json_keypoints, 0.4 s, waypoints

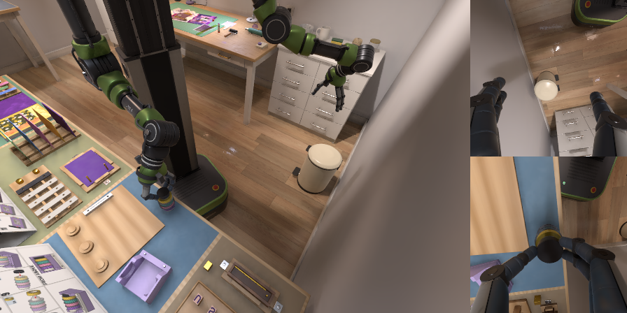R 429 -234 108, -1 3 -100, -28 96 3, 33, tips 0 -25 145, 12 24 146, -12 26 147. L 443 594 168, 0 0 -100, -100 0 0, 126, tips 0 75 145, 12 -74 147, -12 -74 147. Base. Camera 882 -278 761, -51 40 -76, 59 81 3
{"right": {"points": [430.0, -237.2, 227.8, 436.8, -259.1, 107.1, 421.9, -208.5, 108.7], "thumb": [0.0, -24.8, 144.6], "index": [11.5, 24.0, 146.1], "middle": [-11.5, 26.2, 146.6]}, "left": {"points": [442.9, 594.1, 288.4, 369.6, 593.8, 168.5, 515.7, 593.9, 168.2], "thumb": [0.0, 75.2, 145.4], "index": [11.5, -74.1, 146.5], "middle": [-11.5, -74.1, 146.5]}, "base": [0.0, 0.0, 0.000]}

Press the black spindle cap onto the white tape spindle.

{"right": {"points": [430.4, -236.7, 223.7, 435.1, -251.6, 103.2, 424.4, -215.0, 104.3], "thumb": [0.0, -4.3, 137.5], "index": [11.5, 8.1, 141.3], "middle": [-11.5, 6.7, 140.6]}, "left": {"points": [442.7, 593.9, 288.4, 369.6, 593.8, 168.5, 515.7, 593.9, 168.3]}, "base": [0.2, 0.0, 0.000]}
